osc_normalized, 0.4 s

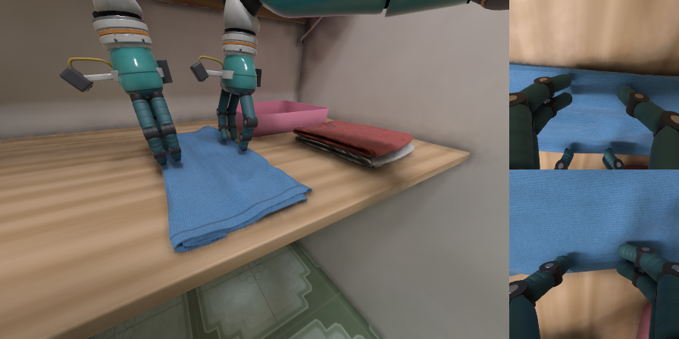R 547 55 836, -3 9 -100, 84 54 2, 51, tips 0 -35 146, 12 34 146, -12 33 147. L 476 173 838, 3 -8 -100, 84 54 -2, 50, tips 0 34 145, 12 -33 147, -12 -33 147. Base. Head 2 28. Camera 189 3 951, 88 3 -47, 3 -100 0

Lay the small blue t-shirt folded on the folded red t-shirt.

[0.002, -0.004, -0.098, 0.000, 0.000, 0.000, 0.20, 0.000, 0.000, 0.000, 0.000, 0.000, 0.000, 0.000, 0.000, 0.000, -0.001, -0.002, -0.111, 0.000, 0.000, 0.000, 0.20, 0.000, 0.000, 0.000, 0.000, 0.000, 0.000, 0.000, 0.000, 0.000, 0.000, 0.000, 0.000, 0.000, 0.000]
